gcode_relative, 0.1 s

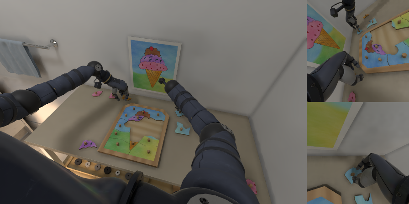R 695 -193 48, 0 -1 -100, 76 -65 0, 11, tips 15 28 124, 16 65 125, 6 44 74, -10 40 66, -21 39 59. L 645 141 73, 1 -1 -100, -39 92 -2, 12, tips 15 -28 124, 15 -66 126, 6 -43 74, -10 -40 66, -21 -40 59. Base. Camera 62 -170 656, 71 16 -68, 25 -97 4

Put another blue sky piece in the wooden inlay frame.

T1 G91 G1 X0.0 Y0.0 Z0.0 A0.0 B0.0 C0.0 S10.9
T2 G91 G1 X8.1 Y2.6 Z0.3 A0.0 B0.1 C3.8 S11.2
